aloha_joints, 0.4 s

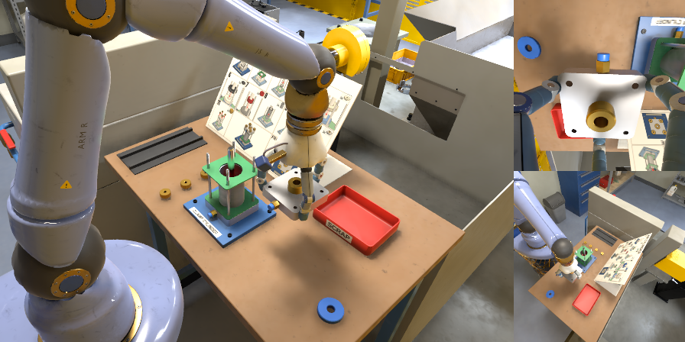R joints 12 12 -3 109 1 59 -70, 448 -101 154, -1 0 -100, 57 82 0, 96, tips 0 -55 148, 52 31 146, -46 26 147. Torso joints 514. Base. Camera 1 -407 646, 57 52 -64, 69 -72 3
[0.202, 0.217, -0.060, 1.909, 0.014, 1.022, -1.229, 0.68, 0.000, -0.055, 0.148, 0.052, 0.031, 0.146, -0.046, 0.026, 0.147, 0.514, 0.000, 0.000, 0.000]

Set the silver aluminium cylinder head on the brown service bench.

[0.213, 0.270, -0.061, 1.958, 0.018, 0.917, -1.244, 0.58, 0.000, -0.036, 0.146, 0.033, 0.016, 0.146, -0.028, 0.015, 0.144, 0.514, 0.000, 0.000, 0.000]
